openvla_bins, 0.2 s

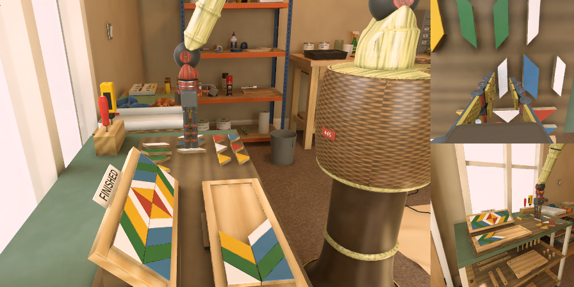R -81 -11 1089, 1 93 36, -9 -36 93, 29. Base. Camera 445, -1 -93 -37

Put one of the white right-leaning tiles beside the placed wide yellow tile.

128 133 131 128 130 129 57 128 128 128
